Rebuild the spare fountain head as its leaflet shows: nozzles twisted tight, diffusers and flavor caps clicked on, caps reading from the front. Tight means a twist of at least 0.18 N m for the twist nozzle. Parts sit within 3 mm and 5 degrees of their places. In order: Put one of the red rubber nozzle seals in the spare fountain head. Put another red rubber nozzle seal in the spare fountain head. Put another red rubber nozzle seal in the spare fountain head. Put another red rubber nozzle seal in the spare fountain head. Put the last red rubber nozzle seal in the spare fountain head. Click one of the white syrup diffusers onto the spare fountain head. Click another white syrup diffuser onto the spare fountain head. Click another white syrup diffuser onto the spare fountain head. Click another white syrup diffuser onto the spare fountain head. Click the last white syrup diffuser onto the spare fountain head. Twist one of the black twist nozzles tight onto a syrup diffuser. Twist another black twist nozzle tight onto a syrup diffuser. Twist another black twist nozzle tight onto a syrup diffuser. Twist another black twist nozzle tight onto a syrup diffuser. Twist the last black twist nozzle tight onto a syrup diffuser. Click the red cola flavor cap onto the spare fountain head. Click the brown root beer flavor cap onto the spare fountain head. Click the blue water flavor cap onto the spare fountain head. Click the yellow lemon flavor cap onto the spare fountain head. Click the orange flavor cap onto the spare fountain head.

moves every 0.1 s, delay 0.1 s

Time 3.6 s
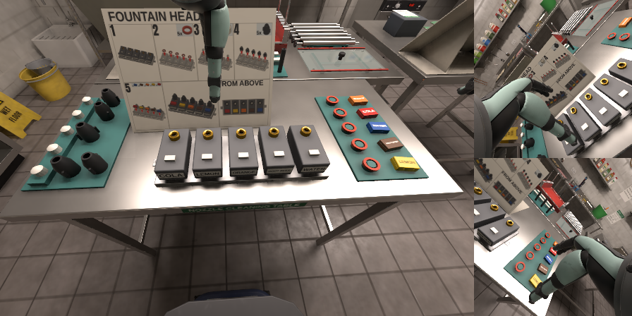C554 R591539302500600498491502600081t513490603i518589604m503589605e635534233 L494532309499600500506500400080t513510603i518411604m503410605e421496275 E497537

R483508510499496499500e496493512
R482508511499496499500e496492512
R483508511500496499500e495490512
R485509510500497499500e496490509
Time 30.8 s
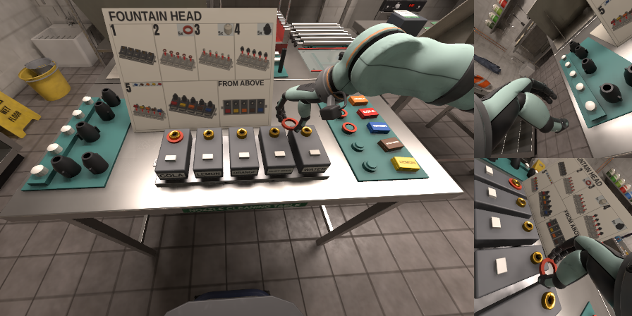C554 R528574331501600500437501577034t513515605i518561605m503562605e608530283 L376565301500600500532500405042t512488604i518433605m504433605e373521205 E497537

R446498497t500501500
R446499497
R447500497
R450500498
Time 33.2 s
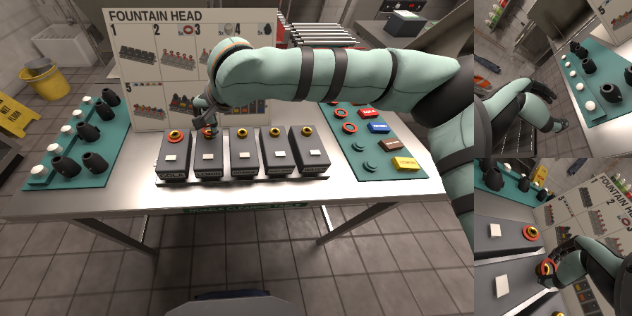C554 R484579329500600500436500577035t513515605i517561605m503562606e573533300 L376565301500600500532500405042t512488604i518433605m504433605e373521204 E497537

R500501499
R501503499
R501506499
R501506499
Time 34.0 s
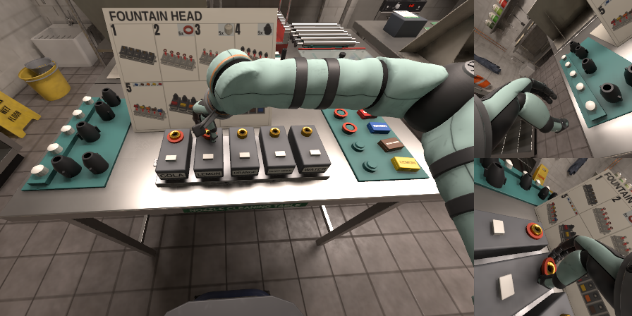C554 R484582329500600500436500577035t513514605i517561605m503562606e573535300 L376565301500600500532500405042t512488604i518433605m504433605e373521205 E497537

Rt500501500
Rt500501500m500500501
Rt500499500i500501500m500501500
Rt500498500i500502500m500502500
Rt500497500i500503500m500503499
R501499499t500497500i500504500m500504500
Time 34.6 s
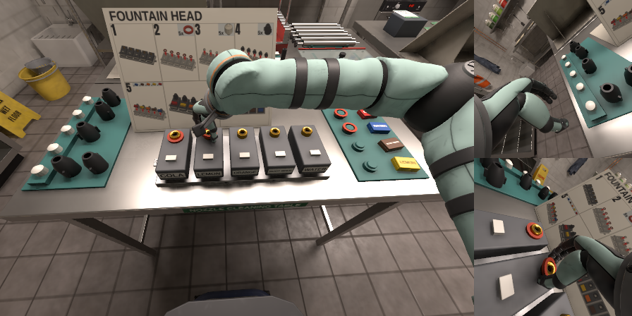C554 R484582329500600500437500577037t513513605i517563605m503563606e573535300 L376565301500600500532500405042t512488604i518433605m504433605e373521205 E497537

Rt500492500i500509500m500509500
Rt500491500i500511500m500510500
Rm500510500
hold
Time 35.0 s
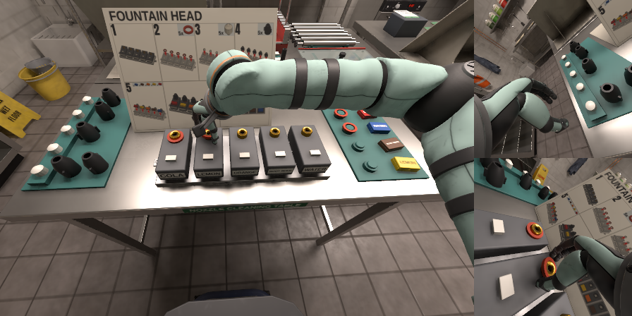C554 R484582329500600500437500577054t512506605i517572605m503572606e573535300 L376565301500600500532500405042t512488604i518433605m504433605e373521204 E497537

Rt500499500m501502500
Rm501499500
hold
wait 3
R502497499
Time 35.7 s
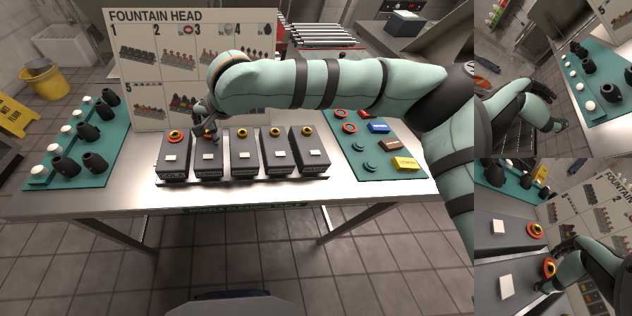C554 R484582329500600500437500577059t512504605i517575605m504575606e573535300 L376565301500600500532500405042t512488604i518433605m504433605e373521204 E497537

R502493499
R502491499
R503492498
R502494498
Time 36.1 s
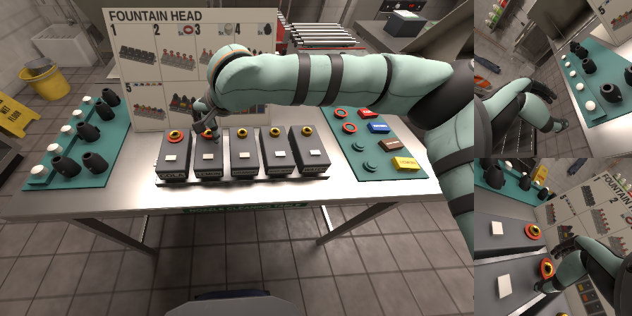C554 R484580329500600500436500577059t512504605i517575605m504575606e573533300 L376565301500600500532500405042t512488604i518433605m504433605e373521204 E497537

hold
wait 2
Rt500503500i500494500m500494500
Rt500509500i500489500m500489500
Rt500510500i500488500m500488500
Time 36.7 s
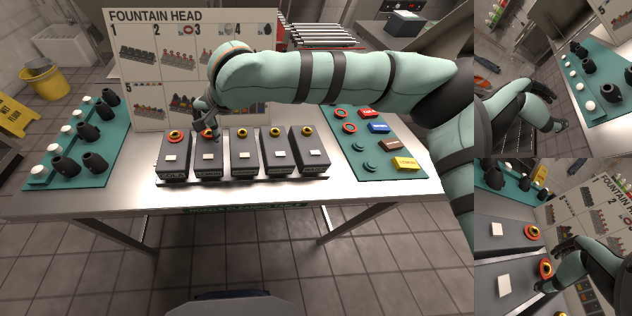C554 R484579329500600500437500577055t512505605i517573605m504572606e573533300 L376565301500600500532500405042t512488604i518433605m504433605e373521204 E497537

Rt500509500i500488500m500488500
Rt500509499i500495500m500494499
Rt500505500m500498500
Rt501509498i500493498m500495498
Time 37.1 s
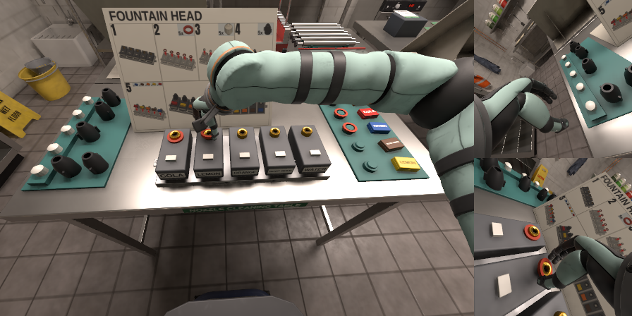C554 R484579329500600500437500577032t512516605i517560605m504560605e573533300 L376565301500600500532500405042t512488604i518433605m504433605e373521204 E497537

Rt500501500i500498500m500499500
Rt500504500i500498500m500498500
Rt500506499i500497500m500498500
hold
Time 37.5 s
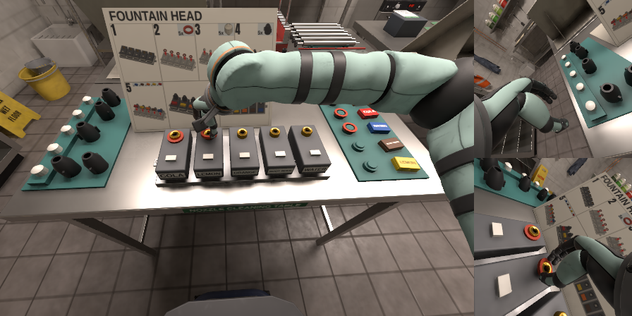C554 R484579329500600500437500577025t513520604i517558605m504558605e573533300 L376565301500600500532500405042t512488604i518433605m504433605e373521204 E497537

Rt500499500i500501500m500501500
hold
hold
R501500499
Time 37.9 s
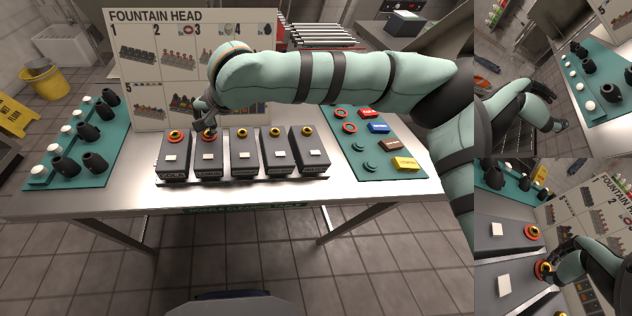C554 R484579329500600500437500577024t513521604i517557605m504558605e573533300 L376565301500600500532500405042t512488604i518433605m504433605e373521204 E497537

R501503499
R502505499
R502505499
R501504499
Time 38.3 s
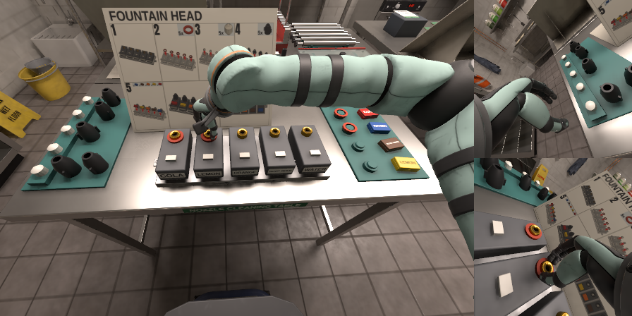C554 R484581329500600500437500577025t513520604i517558605m504558605e573534300 L376565301500600500532500405042t512488604i518433605m504433605e373521204 E497537

R501505499
R501506499i501501501m499501501
hold
R501504499
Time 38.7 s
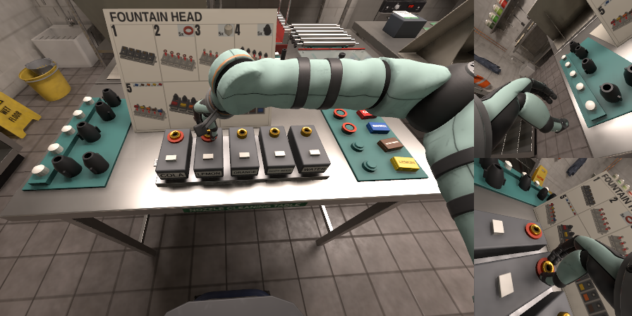C554 R484581330499600501437499577025t513520604i517557605m503558605e573535300 L376565301500600500532500405042t512488604i518433605m504433605e373522205 E497537

R501500499i501502501
R501497499
R501494499
R501492499
hold
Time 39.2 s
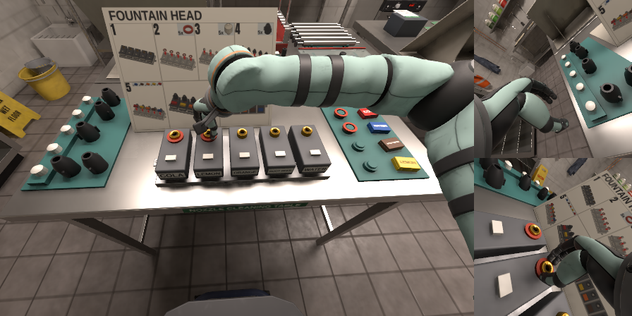C554 R484580329500600500437500577026t513520604i518559606m503559606e573533299 L376565301500600500532500405042t512488604i518433605m504433605e373521204 E497537

Ri500499500
hold
hold
R501498499t500495500i500505499m501505499
Rt500489500i500511499m501511499
